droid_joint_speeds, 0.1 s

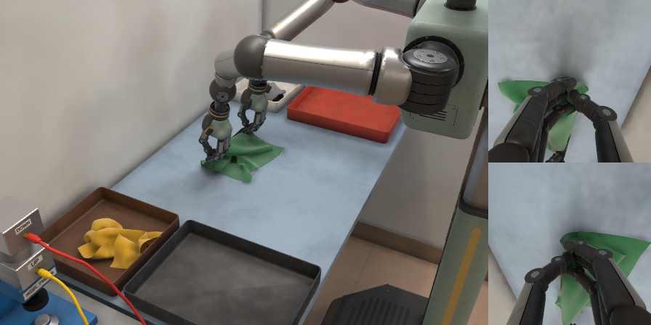R joints 97 14 -128 78 -52 3 -22, 635 -114 60, 18 -1 -98, -98 2 -18, 0, tips 0 -5 146, 23 -1 144, 0 11 149, -23 -4 144. L joints 94 13 -122 72 -56 3 -30, 653 103 70, 18 0 -98, 98 -2 18, 1, tips 0 8 146, 23 2 145, 0 -10 149, -23 1 145. Torso joints 779. Base. Camera -25 1227 933, 37 -74 -56, -89 -45 0

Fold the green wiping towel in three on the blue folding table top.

[-0.06, -0.04, -0.04, -0.06, 0.07, -0.17, 0.00, 1.00, 0.000, 0.000, 0.000, 0.000, 0.000, 0.000, 0.000, 0.000, 0.000, 0.000, 0.000, 0.000, -0.08, 0.02, -0.03, -0.03, 0.16, -0.15, -0.04, 1.00, 0.000, 0.000, 0.000, 0.000, 0.000, 0.000, 0.000, 0.000, 0.000, 0.000, 0.000, 0.000, 0.000, 0.000, 0.000, 0.00]
